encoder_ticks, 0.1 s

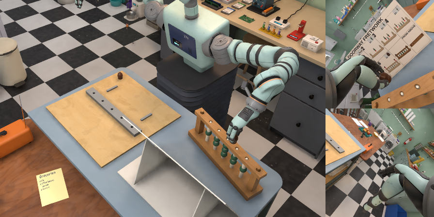R joints 54 139 -19 113 148 -74 40, 411 -375 293, 0 0 -100, 100 0 0, 81, tips 13 -10 103, 18 89 104, 3 90 105. L joints 84 117 -63 80 137 -78 12, 470 591 216, 0 -1 -100, -100 -4 0, 19, tips 13 -23 104, 18 -56 105, 3 -54 105. Torso joints 159. Base. Camera 1132 942 993, -50 -53 -69, -75 66 4
2662,3629,1832,3338,3731,1208,2506,81,13,-10,103,18,89,104,3,90,105,3008,3379,1330,2959,3607,1158,2188,19,13,-23,104,18,-56,105,3,-54,105,159,0,0,2048

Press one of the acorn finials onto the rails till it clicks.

2661,3629,1832,3338,3730,1208,2506,81,13,-10,103,18,89,104,3,90,105,3002,3364,1325,2879,3621,1140,2140,4,13,-27,103,18,-53,104,3,-52,104,159,0,0,2048
